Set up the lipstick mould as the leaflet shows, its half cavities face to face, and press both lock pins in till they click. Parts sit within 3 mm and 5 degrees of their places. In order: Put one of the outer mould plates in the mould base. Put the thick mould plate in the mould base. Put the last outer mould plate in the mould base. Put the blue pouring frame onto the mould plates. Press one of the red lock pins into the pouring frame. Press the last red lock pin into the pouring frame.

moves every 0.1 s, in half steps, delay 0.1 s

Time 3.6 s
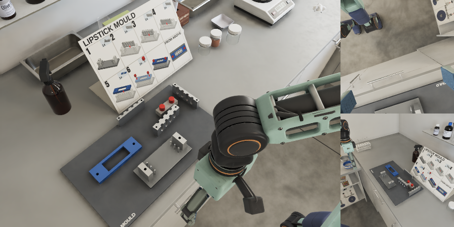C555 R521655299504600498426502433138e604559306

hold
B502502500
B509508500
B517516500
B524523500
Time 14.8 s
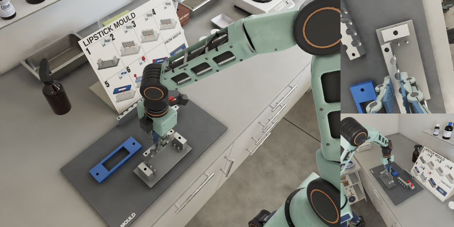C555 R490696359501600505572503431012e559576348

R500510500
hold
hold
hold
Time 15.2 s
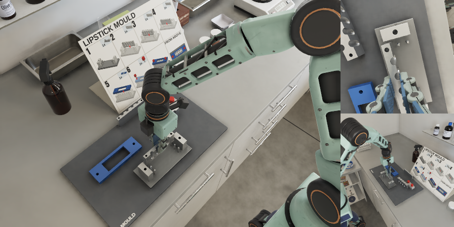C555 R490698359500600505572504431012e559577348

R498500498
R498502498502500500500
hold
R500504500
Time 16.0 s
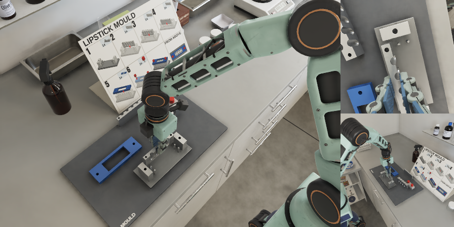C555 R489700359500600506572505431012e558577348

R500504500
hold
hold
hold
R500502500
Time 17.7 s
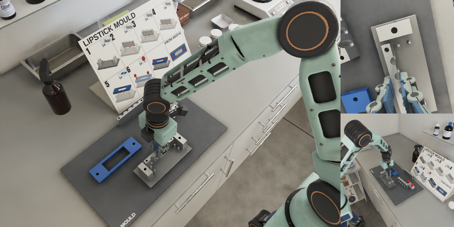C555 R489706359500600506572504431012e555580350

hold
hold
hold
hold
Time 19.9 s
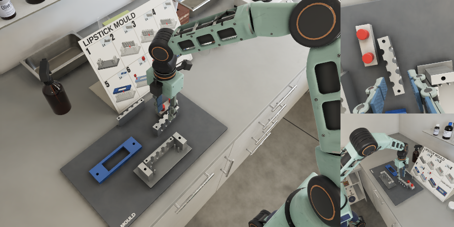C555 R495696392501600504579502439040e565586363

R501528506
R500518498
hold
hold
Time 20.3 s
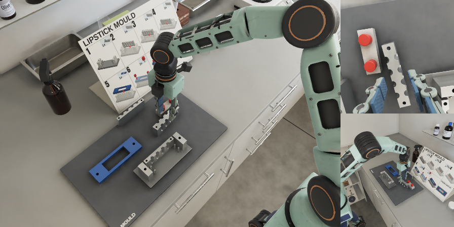C555 R495701394501600504579502439040e564588364

hold
R500504502
R500510502
R500518502
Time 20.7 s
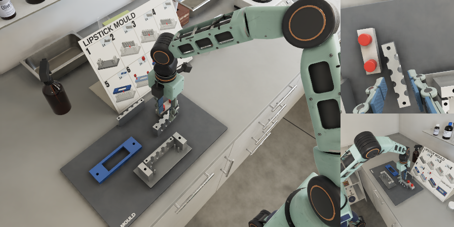C555 R495701394500600504579502439040e564588364

R500522500500500498500
R502520500
R502514500
R500508500
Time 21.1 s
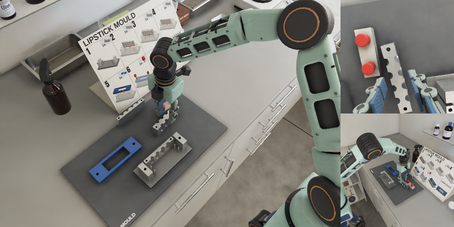C555 R495705394501600504579501439040e562590365

hold
hold
hold
R500498500500500500460
hold
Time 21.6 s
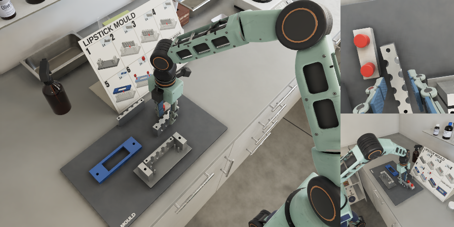C555 R495706394501600504579502439040e562590365

hold
hold
hold
hold
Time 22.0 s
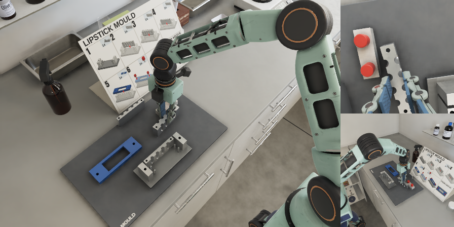C555 R495706394501600504579502439021e562590365

hold
hold
R500490500
R500480500
R500466500
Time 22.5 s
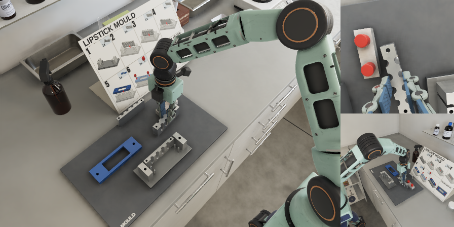C555 R495704394501600504579502439021e562589365

R502456498
R502446500e517482487
R500444500e515482487
R497446493500502500500e510480484
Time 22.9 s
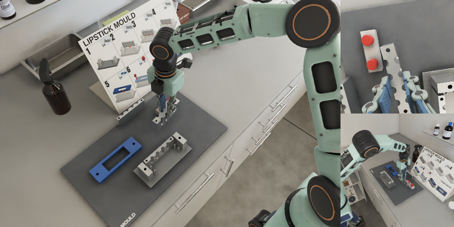C555 R495693394501600504579502439021e565585362

R496450483
R499466467500502500500
R499482451500504500500
R498492444500506500500
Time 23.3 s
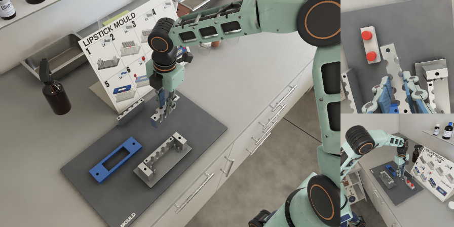C555 R495686387501600505578502437021e567580356

R496496444
R498498444498504500500
R498498442498504500500
R496500442500504500500
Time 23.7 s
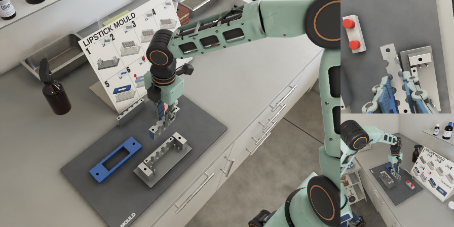C555 R494685374501600504576502435021e566575351

R495500446500504500500
R496502444498504500500
R496502442498506500500
R497506448
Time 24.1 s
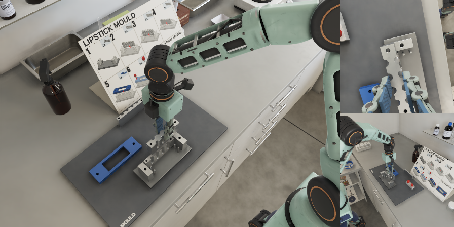C555 R493686362501600504573502432021e565572345

R499510457500502500500
R501516476500502500500
R501516494
R500510502
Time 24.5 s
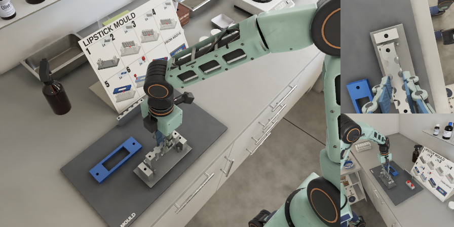C555 R493690356502600504572502431021e563572344

hold
hold
R500498498
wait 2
R500502500
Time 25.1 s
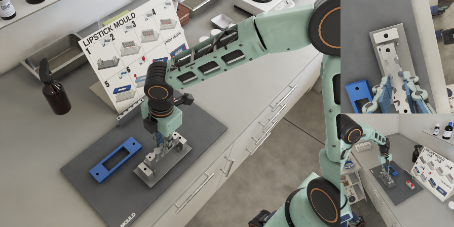C555 R493690356501600504572502431021e563572344

R500504500
R502508500
R502510502
R500510502
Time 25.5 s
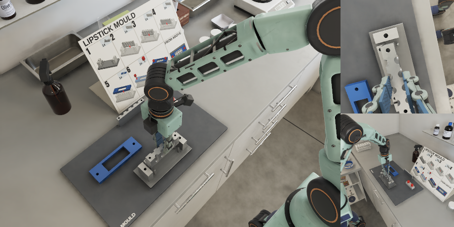C555 R493692356502600504572502431021e563573345

R498510502
R500508500
R500506500
hold
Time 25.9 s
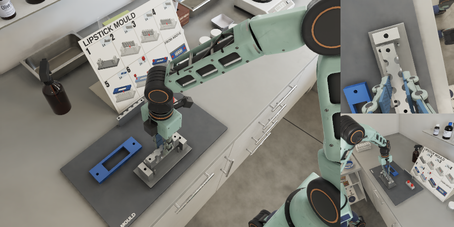C555 R493694356501600504572502431021e562574346

hold
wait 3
R502500500
R502502500
R500504500
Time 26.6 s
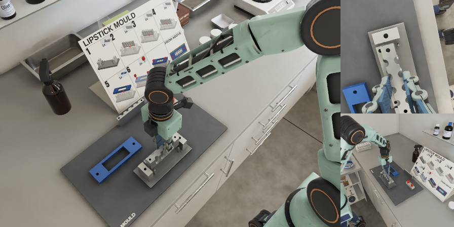C555 R493695356501600504572502431021e562574346

R500506500
R500506500
R502506500
hold
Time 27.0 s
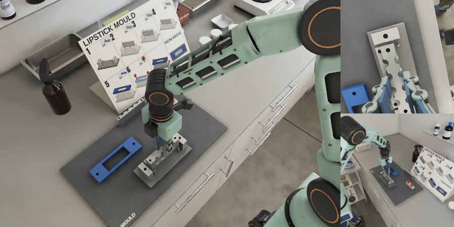C555 R493696356501600504572502431021e561575347

R500502500
hold
hold
hold
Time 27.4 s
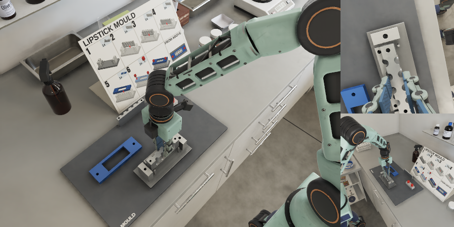C555 R493697356501600504572502431021e561575347

hold
R500502500
R500504500
R500506500
R500506500
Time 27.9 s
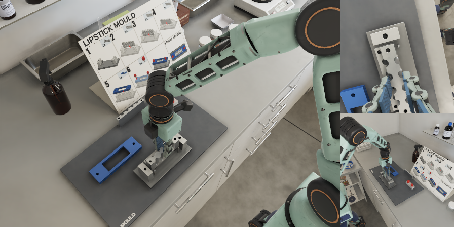C555 R493698357502600504572502431021e560575347

R502506500
R502506500
R502504500502500500500
hold
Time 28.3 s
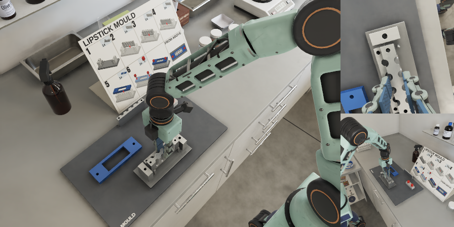C555 R493700356501600505572502431021e560576348

hold
R502500500500500500515
R502500500500500500512
hold
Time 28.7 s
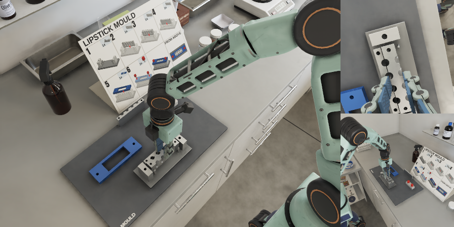C555 R494700357501600505572503431033e560576348

hold
R498500500
hold
R500500500
hold
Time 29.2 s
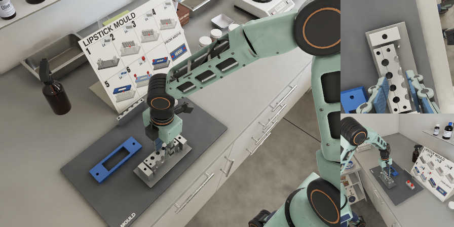C555 R493700357501600505572503431034e560576348

hold
R500486500
R497474503
R488470518
R475472538e500512518
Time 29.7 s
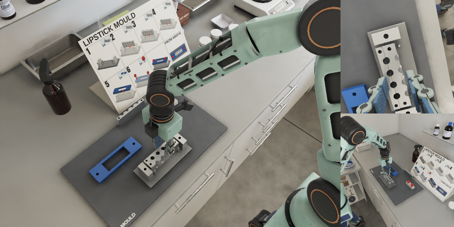C555 R491694359501600505572503431034e561575347

R464484554
R458496560
R455500564500498500500
R457500566
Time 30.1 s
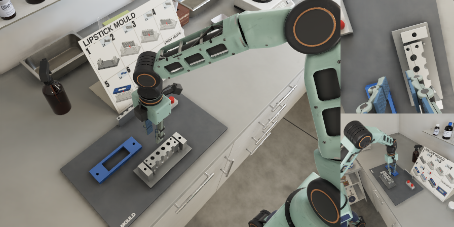C555 R483693371501600504573502431034e557582354

R457502566
R455502564
R457502566
R456500568
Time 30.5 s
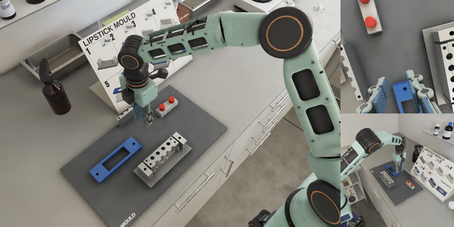C555 R474693386501600504573502431034e549592360

R456500568
R457502564
R464514554502498500500
R475528542
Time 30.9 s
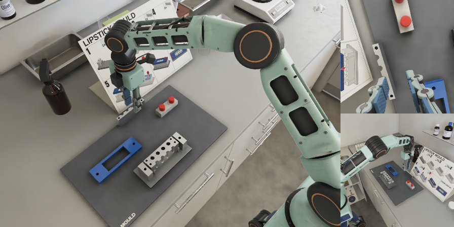C555 R465694400502600504573501432034e540604364

R487534524
R494530507
R498518500
hold
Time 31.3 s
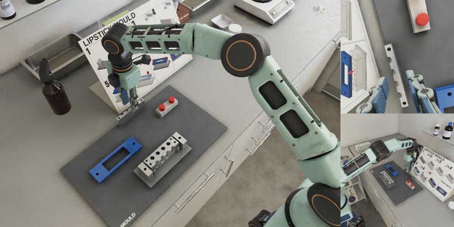C555 R463700403501600504573502432034e537610365

hold
hold
hold
R500506500
R500512500
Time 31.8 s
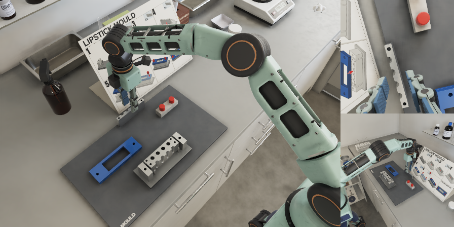C555 R463700403501600505573502432034e537609365

R502518500498500500500
R500522502
R500520502
R498514500
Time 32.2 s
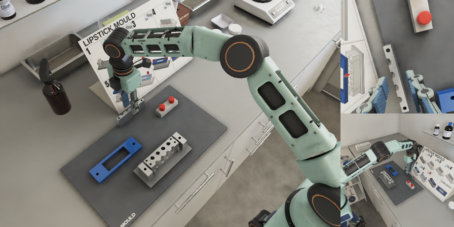C555 R463705403501600504573501432034e537612366

hold
R500502500
hold
hold
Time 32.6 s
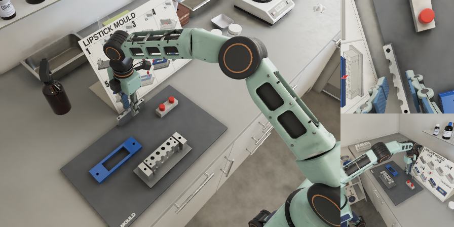C555 R463706403501600504573502432034e537612366

R500498500500500502466
hold
R500500500500500500500
hold
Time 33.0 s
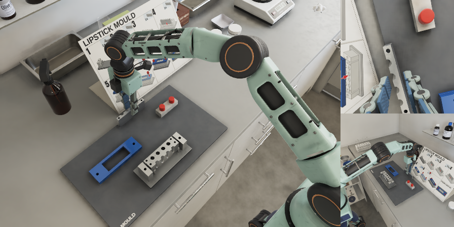C555 R463706403501600504573502432014e537612366

hold
hold
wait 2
R500490500
R500476500e506494501
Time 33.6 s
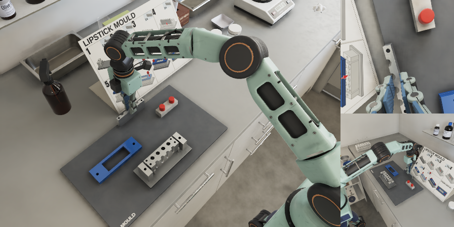C555 R463706403501600504573502432012e537612366

R500458500
R502444500
R503436497
R508436490
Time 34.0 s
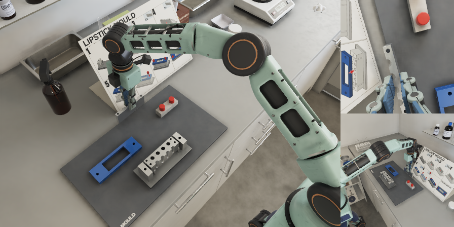C555 R463694403501600504573502432012e539607365

R518450473
R527464459
R535480450
R539492445
